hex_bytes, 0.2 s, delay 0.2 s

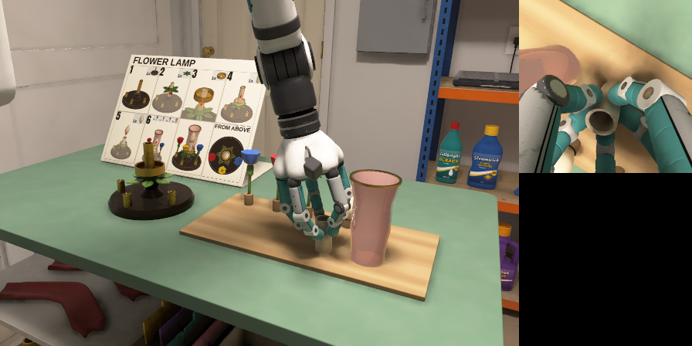R 102 288 590, 26 96 -8, -56 22 80, 21, tips 0 -18 146, 16 -5 147, 11 15 146, -11 15 147, -17 -5 146. Base. Camera 338, 0 33 95, 100 -1 0

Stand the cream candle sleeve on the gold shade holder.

8007F67E2800800800F6A800800800800800800800800800800800800800800800800800800
